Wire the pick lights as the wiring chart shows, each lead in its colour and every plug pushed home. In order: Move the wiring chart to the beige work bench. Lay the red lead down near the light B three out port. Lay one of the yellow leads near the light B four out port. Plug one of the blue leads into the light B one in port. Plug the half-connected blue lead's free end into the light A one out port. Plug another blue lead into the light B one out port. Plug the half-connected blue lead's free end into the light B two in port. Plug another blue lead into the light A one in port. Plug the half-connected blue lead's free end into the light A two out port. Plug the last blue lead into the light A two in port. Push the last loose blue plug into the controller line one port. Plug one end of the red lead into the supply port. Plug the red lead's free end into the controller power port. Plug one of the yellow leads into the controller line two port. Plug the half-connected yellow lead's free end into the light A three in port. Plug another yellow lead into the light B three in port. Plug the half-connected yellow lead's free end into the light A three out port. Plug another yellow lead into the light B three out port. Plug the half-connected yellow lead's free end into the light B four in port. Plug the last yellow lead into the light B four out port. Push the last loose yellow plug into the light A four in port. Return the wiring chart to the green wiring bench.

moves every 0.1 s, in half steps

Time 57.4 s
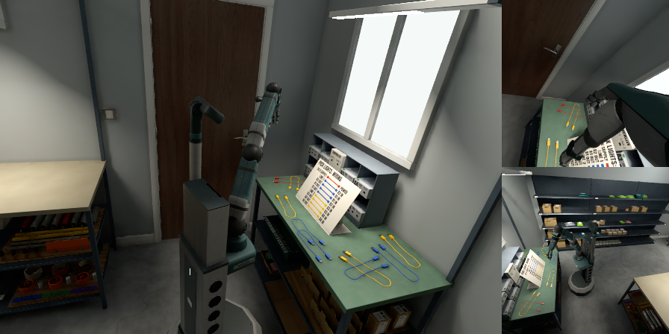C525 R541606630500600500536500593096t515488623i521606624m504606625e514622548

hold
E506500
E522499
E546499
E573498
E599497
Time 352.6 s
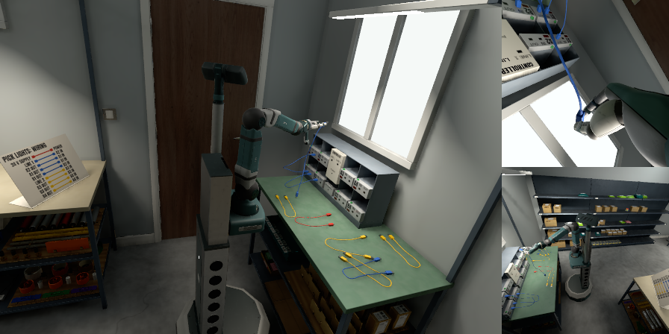C525 R616599634597484518484515598002t516536624i516562626m507545563e511576534

hold
hold
hold
hold
hold
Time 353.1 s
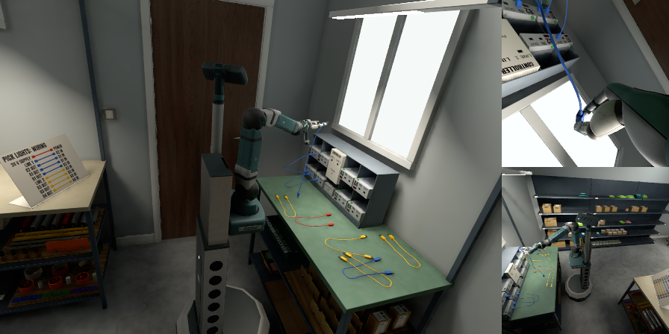C525 R616599633597484518484514598002t516536624i516562626m507545563e511576534

hold
hold
hold
R514502527504498505500
R527506552507496508500
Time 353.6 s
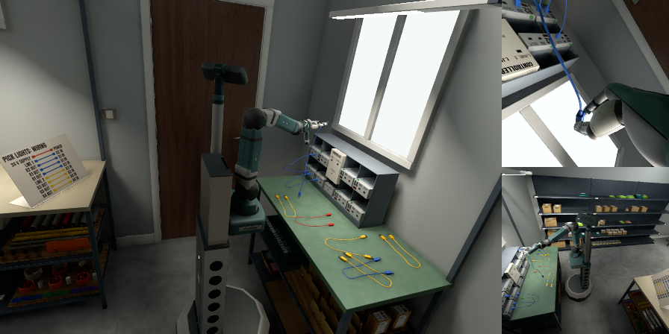C525 R617599635597485518484513598002t516536624i516562626m507545563e513576536

R528520560508496510500
R517532553507496508500t502512496i501488496
R502544542506494504500t502514495i502486496
R490556531503494503500t501512496i501488497
R476564523502494506500t501511496i501490497
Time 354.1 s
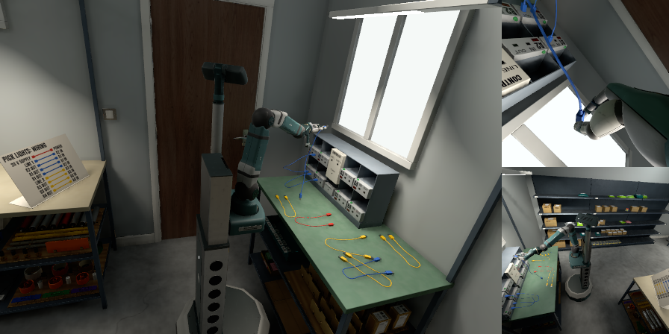C525 R621608648597490521480507598002t516536624i516562626m507545563e522578546

R464568519501492508500
R452566519498490511500
R443564525497488516500t501510497
R437560527498488518500
R432560529496488518500i502489497
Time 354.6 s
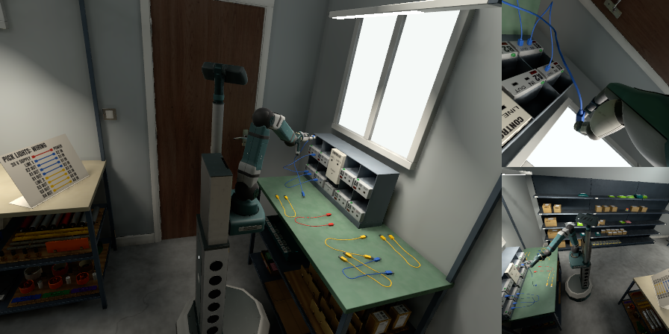C525 R608628655595503530470504595002t516536624i515562626m507545563e522578549

R428560530495486521500t501513496i502487496
R426560531495486521500t501512496i502488496
R428560530495488521500t501514495i502485495
R432560530494488519500t501516494i503483494
R443558535494490519500t501518493i503481493
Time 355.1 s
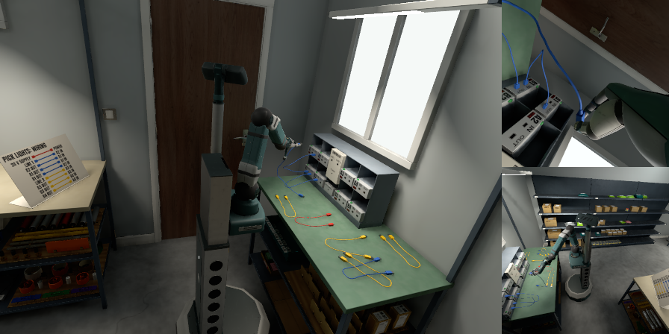C525 R589645663589522540458502591002t516536624i515562626m507545563e521579552

R462552541492494520500t502520492i504479492
R494546555493498522500t502522491i504477491
R526540567493504522500t501519492i503480492
R558534579492508520500t502521491i504478491
R579530584492512520500t502522491i504477491
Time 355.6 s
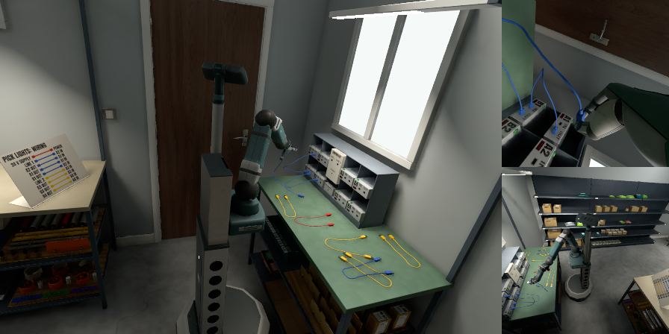C525 R591658679583541537459500591001t516537624i515561626m507545563e528585567

R585530582494512519500
R581530579495512517500
R570530573496508514500
R561530565497506510500
R549528559499504504500
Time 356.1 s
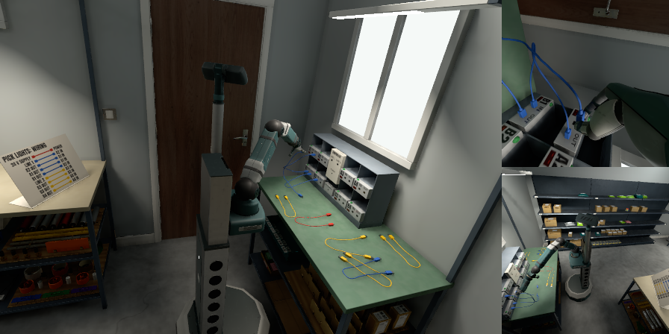C525 R612668699579555527468500595001t516537624i515561626m507545563e541602587

R536528553501502502500
R524524544
R518516534
R510508522
R504504511t501516494i503483494
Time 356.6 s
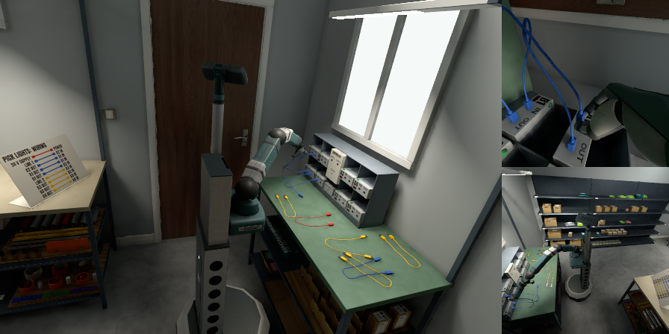C525 R618674710579556526469500595001t516537624i515561626m507545563e547614596

Rt500509497i502489497
hold
Rt500510497
hold
hold
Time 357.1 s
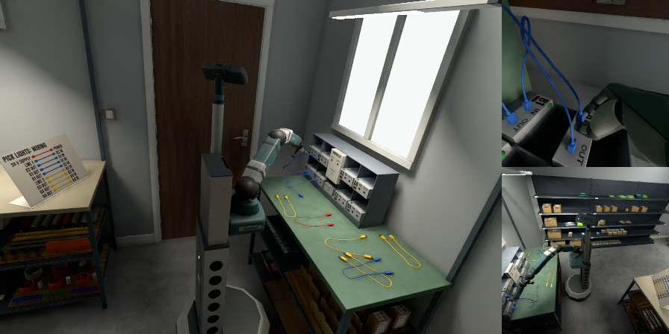C525 R618674710579556526469499595003t515536624i516562626m507545563e547615596

hold
hold
hold
hold
hold
hold
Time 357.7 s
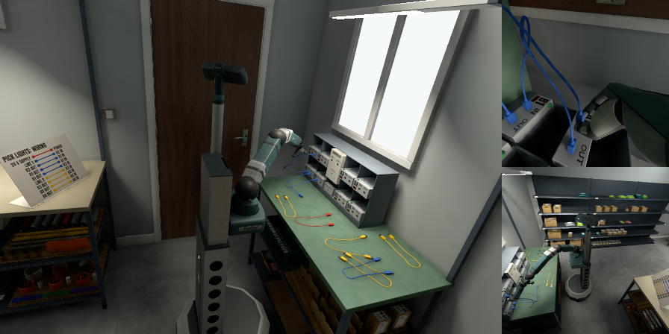C525 R618674710579556526469499595003t515536624i516562626m507545563e547615596

R510498509502504506500
R521498516501506510500
R524500519501506510500
R519498517503506509500i501489497
R512498511
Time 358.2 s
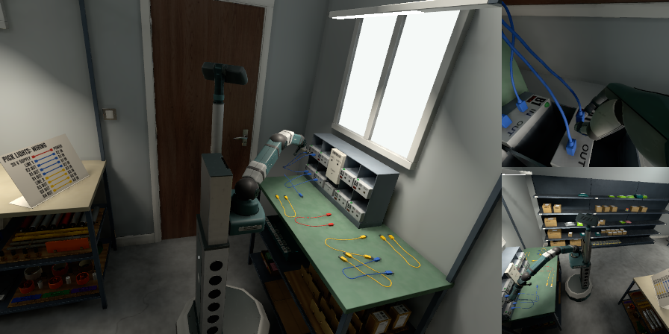C525 R623674714575561523474496596003t515536624i515562626m507545563e549622599

R508500504501502504500
hold
hold
R500498500
hold
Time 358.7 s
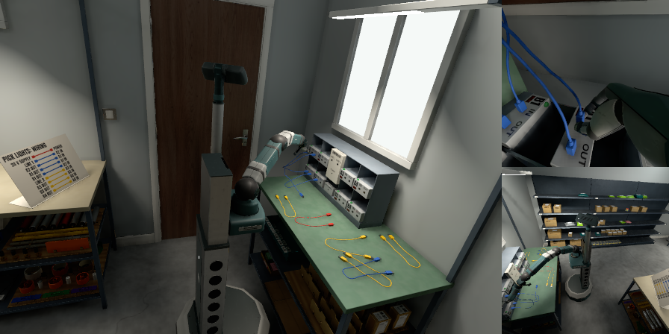C525 R623674714575562523475495597003t515536624i515562626m507545563e550623600

hold
hold
hold
hold
hold
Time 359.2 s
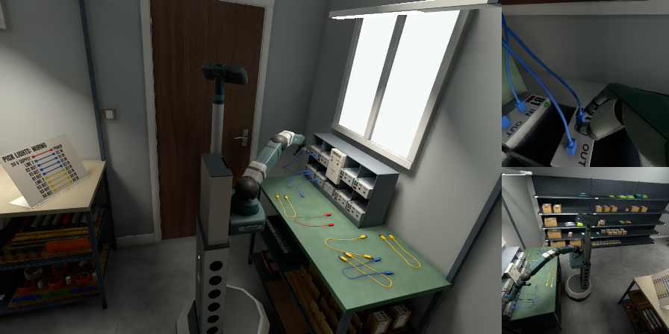C525 R623674715575562523475495597003t515536624i515562626m507545563e550623600

hold
hold
hold
hold
R503502501
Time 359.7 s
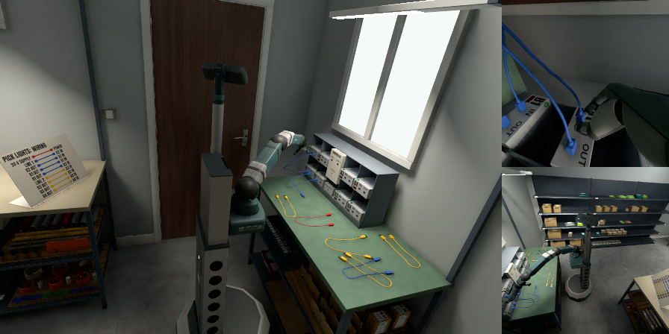C525 R624674715575562523475495597003t515536624i515562626m507545563e550623600

R508502504
R508502506
R506502504
R503502503500500500500
R503500503
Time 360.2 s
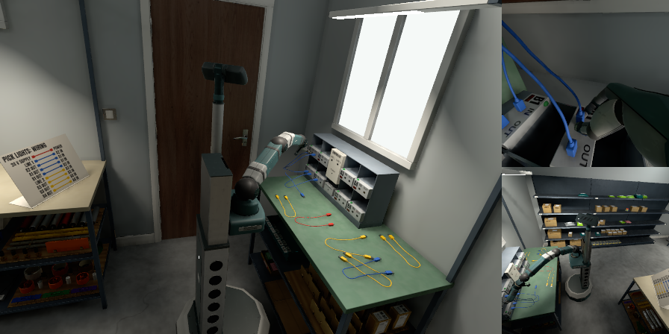C525 R625674716575562523475495597003t515536624i515562626m507545563e551626601

R503498501
R503500497t502512496i502488496
R502498499t502511497i502489497
R501496502
R501498504
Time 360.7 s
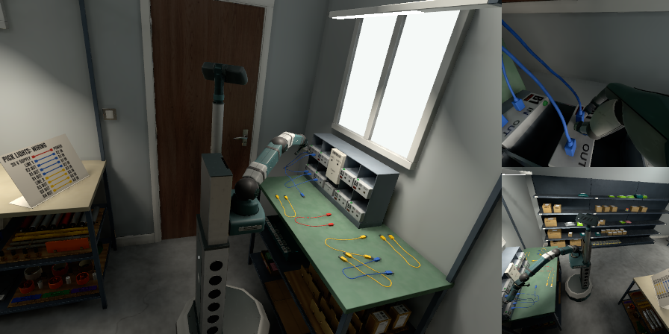C525 R625674716575562523475495597002t516536624i516562626m507545563e551627601

R500502506t500511496
R501504504
R503506501t500513495i502487495
R504504499t500516494i502485494
R505500496t501518494i503483494
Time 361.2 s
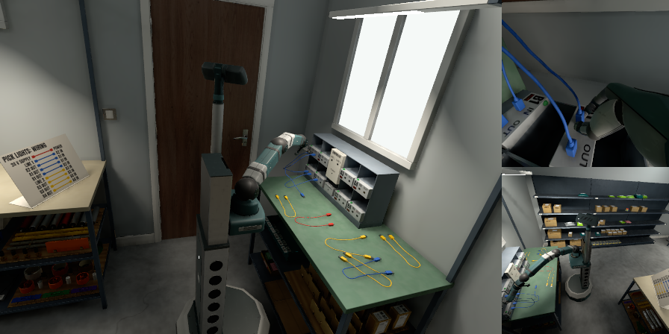C525 R626674716575562523475495597002t516536624i516561626m507545563e551628602

Rt501520493i503481493
R504500501t501521492i503478492
R505500502t501522491i503477491
R507500502502502499500
hold
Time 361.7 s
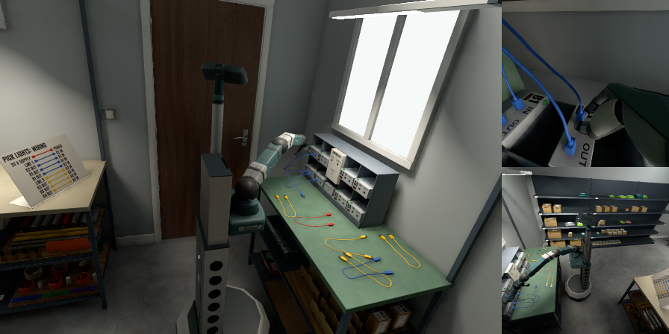C525 R626674716575562523475495597001t516537624i515562626m507545563e552628602

R506500500500500500500
hold
hold
Rt502526488i505473488
R507502502t503534482i507464481
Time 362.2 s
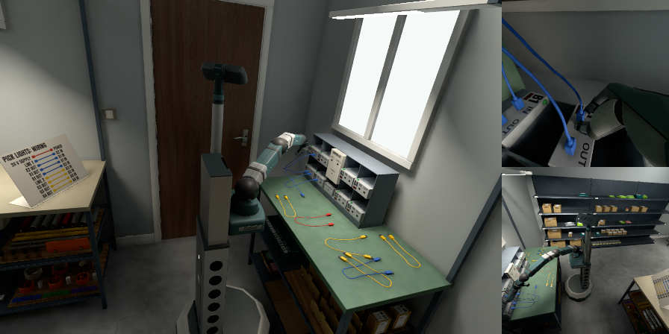C525 R626674716575562522475495597001t516537624i516562626m507545563e552628602

R507500502t504535481i508463480
R507498502
R508496497
R509500495500502500500
R509502497
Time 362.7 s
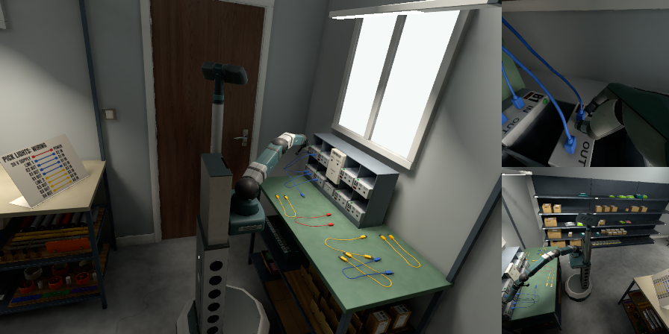C525 R627674716575562522476495597000t516538623i515562626m507545563e552628602

R512504498
R511506500
R512506504
R513502506
R513500508
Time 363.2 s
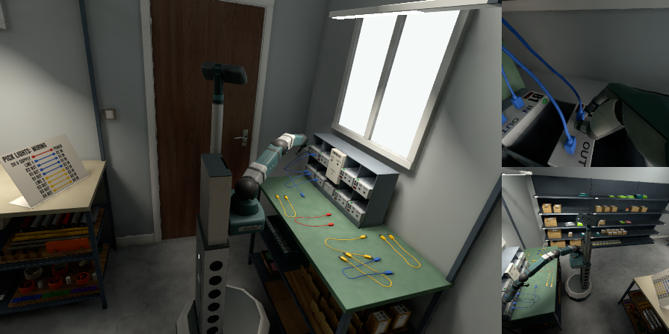C525 R627674716575562522476495597001t517537624i516561626m507545563e552630602

R515498505
R515498501502502499500
R515500501
R516502503
R516504503
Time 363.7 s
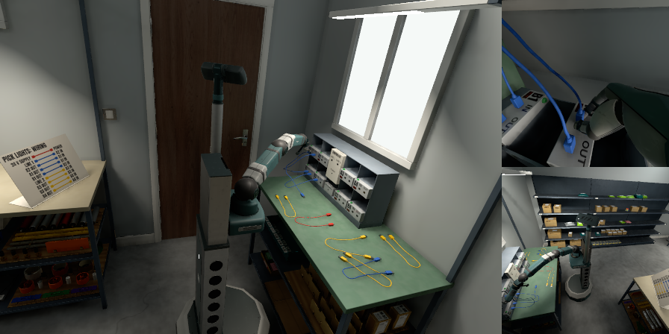C525 R628674716575562522476495597001t517537624i516560625m507545563e553631602

hold
hold
hold
R507502502
R498502501502500499500
R496500499
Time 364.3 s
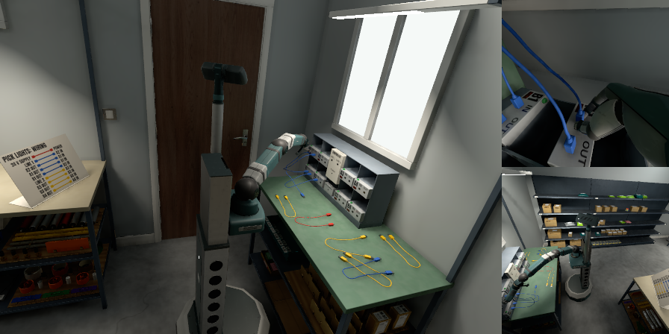C525 R627674716575562522476495597001t516537624i516560625m507545563e552629602

R494498500500500500500
R492498503
Rt505533484i507467483
R492498501500500500500t505536481i508464480
hold
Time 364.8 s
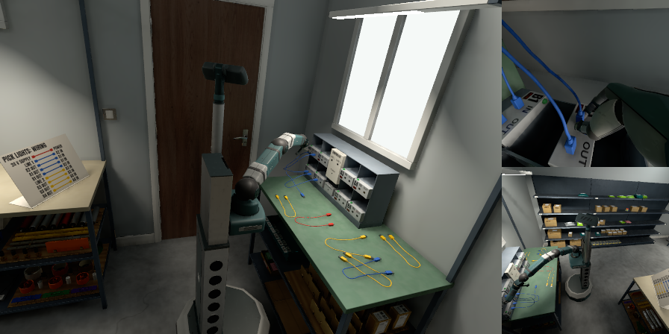C525 R627674716575562522476495597001t516536624i516560625m507545563e552629602

hold
R494498502
hold
R496498501
hold
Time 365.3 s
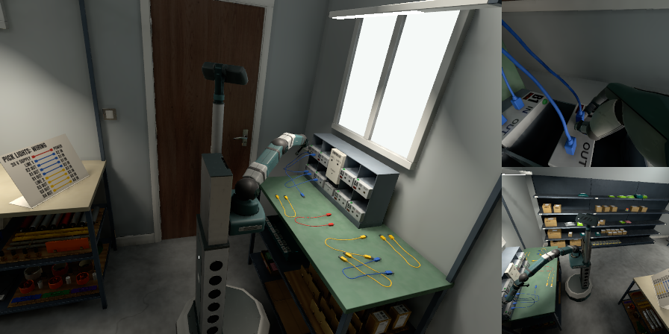C525 R627674716575562522476495597001t516536624i516560625m507545563e552629602

hold
Rt503520492i504480492
R498498501t499500500i500499500
Rt500498500i500502500
Rt499496500i498504500
Rt500493499i499507499m500500502
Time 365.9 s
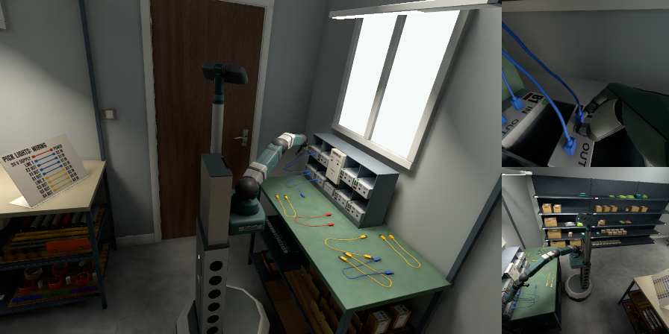C525 R627674716575562522475495597006t516532624i516563626m507545563e552629602

Rt499493500i499506500m500497504
Rt500495500i500502500m500499507
Rt500499500m500500506
R496500501m500500504
R490502501500498500500m500500502
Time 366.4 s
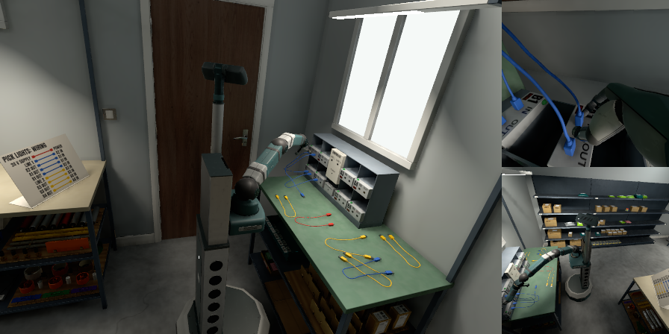C525 R626674717575562522475495597013t515527624i515567625m507543570e552629602

R489502500m500500502
R496502499m500500502
Rt500503501i500495500m499501503
R501500497
R501500496t500504500i500495500
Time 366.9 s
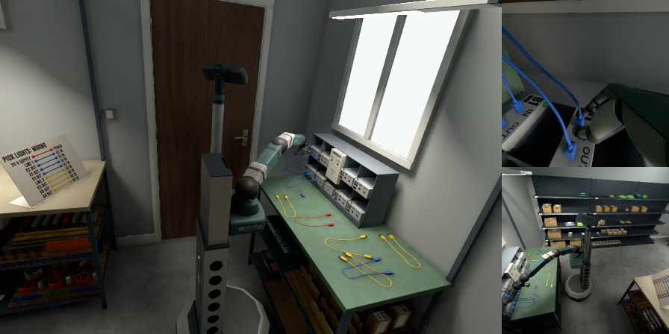C525 R625674717575562523475495597010t515529625i515564626m506544573e551627602

Rt499505500i500495500m500500501
R498500501t500505500i501495500
R498500501t500504500i501494500
Rt501507497i501492497
Rt502522491i503479490m500500497
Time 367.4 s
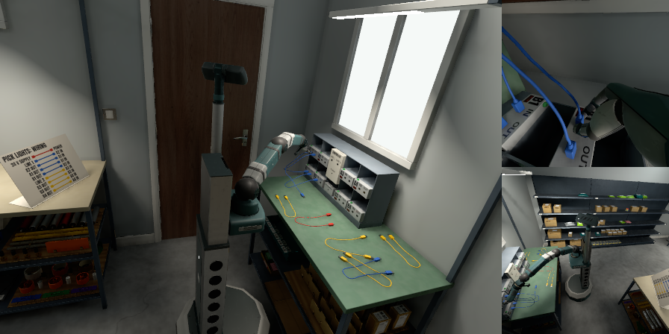C525 R625674716575562523475495597004t515532625i516559626m506544574e551627601

Rt504535483i506467482
R500498500t505538481i507466480m500500497
R501498504m500500497
R503496503i507466480m500500497
R505494502m500500497
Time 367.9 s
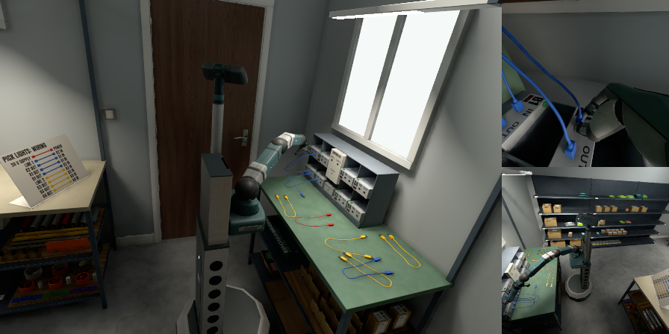C525 R625674717575562523475495597002t516534624i516558625m506544570e551628602

R506496500m500500497
R510500499502502499500
R514502497m500500497
R515504499
R514506504m500500497
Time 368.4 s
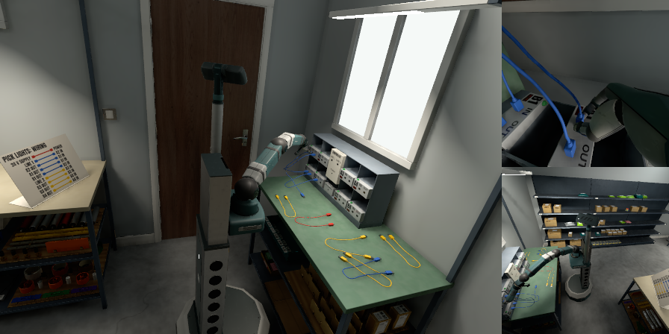C525 R626674717575562523475495597002t516534624i516558625m506544565e552629602

R515506505
R516504509
R517502511
R520500508
R521500505
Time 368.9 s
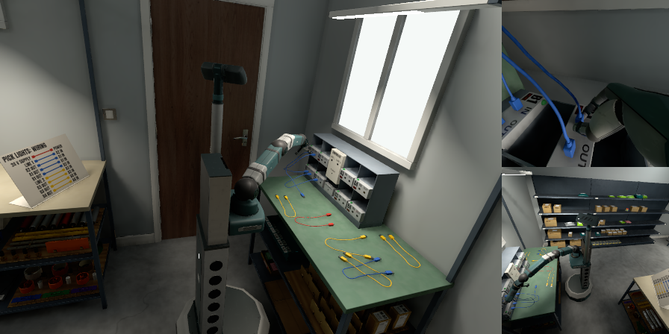C525 R627674717575562522476495597002t517533624i517557625m506544564e552632603

R521500505
R523502505502502499500
R521504505
hold
hold
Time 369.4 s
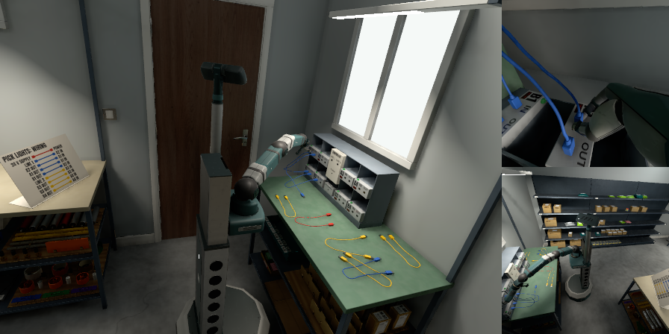C525 R628674717575562522476495597003t519533624i517557624m506544564e553633603

R509504501
R502502499500500500500
R499500498
R497498497502500499500
R497498497
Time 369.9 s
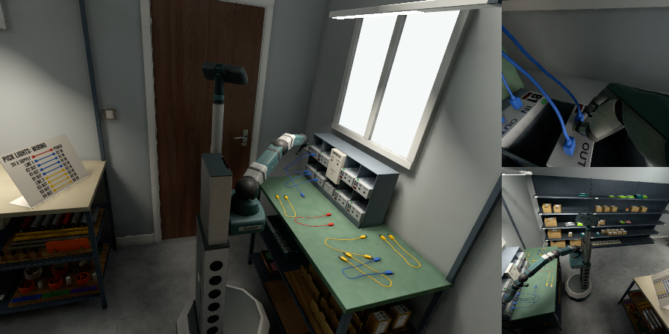C525 R627674717575562522476495597002t518533624i516557624m506544564e552630602

R497498499
R496498499
hold
hold
R497496499
R498496501t503529488i505473487m500501499
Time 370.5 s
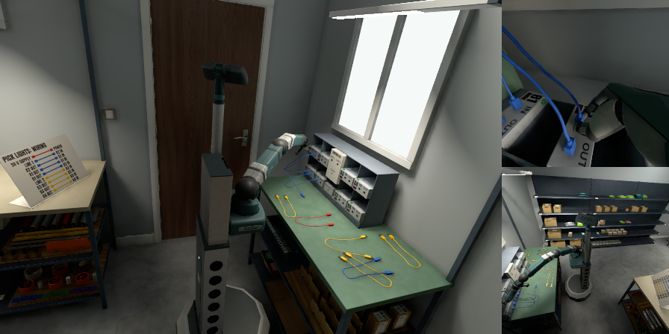C525 R627674717575562522476494597003t517533624i516557625m506544563e552630602

Rt501510497i502490497m500501500
Rt500499500i500501500m500499500
R498498501t499497500i499503500m500499501
Rt499496499i499505499
R500498500t499496499i499508500m500501504
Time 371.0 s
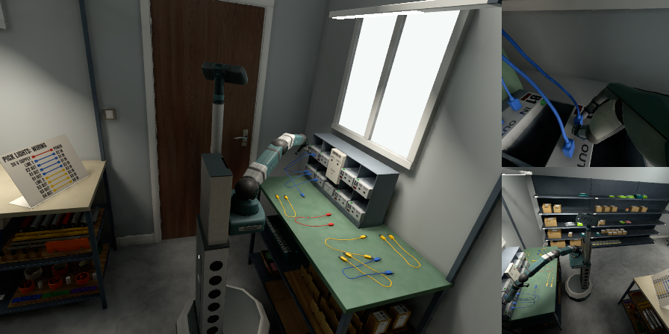C525 R627674717575562523476494597010t517528624i516561624m506544564e552630602

R502498499t499497500i500506501m500500504
Rt499499500i500504501m500499508
R501500497m500499506
R495494498t499501500m500500505
R490486495499498498500
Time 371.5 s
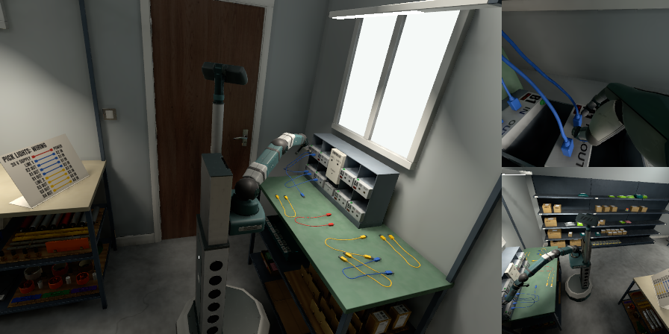C525 R626673717575562523475494597014t515526624i516567625m506543573e552629602

R480476492m500500502
R471466491500498500500
R464456489500496500500
R464454487498496501500
R471466491
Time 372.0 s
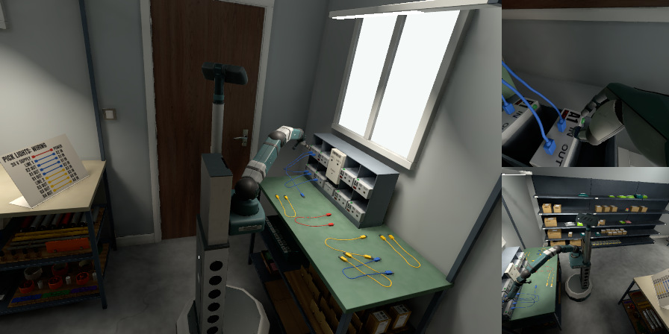C525 R618663714575562525472495596013t515527624i516567625m506543574e547618598

R483482495
R493494498
R499498498500500500500
R498498501
hold
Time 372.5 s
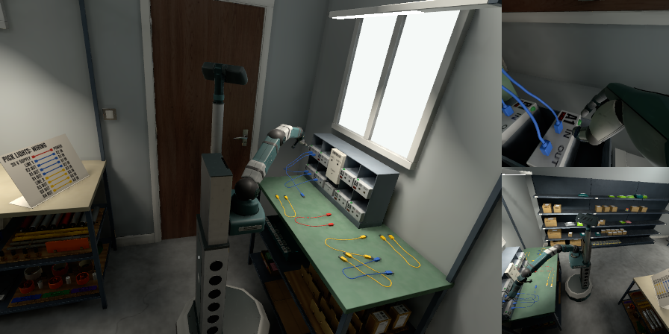C525 R616661714574562525472495596013t515527624i516567625m506543574e546615597

R500500500
hold
hold
R502500499
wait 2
R501500497
hold
R495490487t500495500i499505500
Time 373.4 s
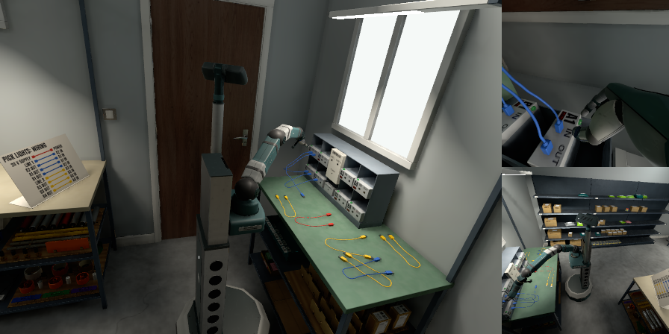C525 R617661714575562525472495596013t515527624i516567625m506543574e546615597

R481476464
R470464445
R463458432i500502500
R461458427
R459454421
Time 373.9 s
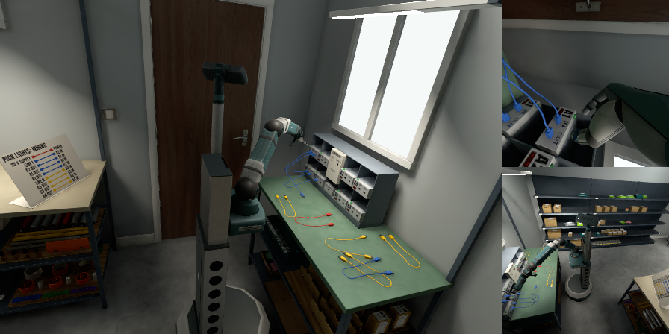C525 R610653701575561525472495596021t515522624i515572625m506543574e539598584

R459456419
R460462419
R472480421495502504500
R485502422489504506500
R503530425486506507500
